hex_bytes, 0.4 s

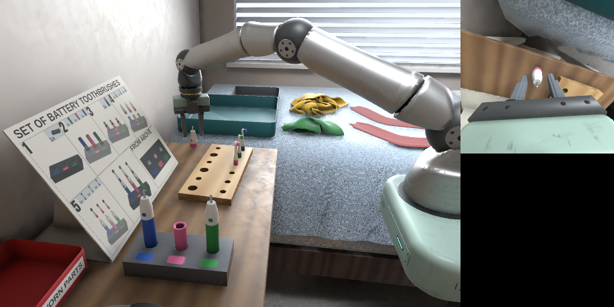R -124 409 1026, 0 100 0, 98 0 22, 42. Base. Camera 467, 0 43 90, 100 1 0

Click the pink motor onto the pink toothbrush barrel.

8057F68DB8008008009E8800800800
